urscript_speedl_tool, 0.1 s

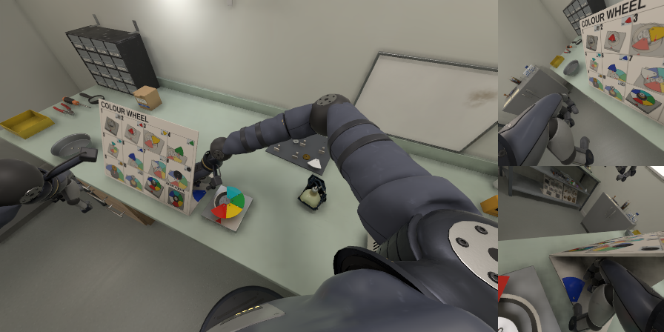R -185 593 377, 0 100 0, -100 0 -10, 31, tips 15 15 107, 16 79 107, 6 44 74, -10 41 66, -21 39 59. L -428 425 246, 0 100 0, 69 0 -72, 30, tips 16 -16 107, 16 -78 107, 6 -43 74, -10 -40 66, -21 -39 60. Head -24 50. Camera 604, 0 77 64, 100 0 0

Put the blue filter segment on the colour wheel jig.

speedl(in_tool([0.035, 0.028, 0.013, 0.36, -0.05, -0.08]), a=5) # right
rq_move(174) # right
set_thumb([0.000, 0.000, 0.000]) # right
set_index([0.000, 0.000, 0.000]) # right
set_middle([0.000, 0.000, 0.000]) # right
set_ring([0.000, 0.000, 0.000]) # right
set_little([0.000, 0.000, 0.000]) # right
speedl(in_tool([0.000, 0.000, 0.000, 0.00, 0.00, 0.00]), a=5) # left
rq_move(174) # left
set_thumb([0.000, 0.000, 0.000]) # left
set_index([0.000, 0.000, 0.000]) # left
set_middle([0.000, 0.000, 0.000]) # left
set_ring([0.000, 0.000, 0.000]) # left
set_little([0.000, 0.000, 0.000]) # left
set_head([0.00, 0.00])
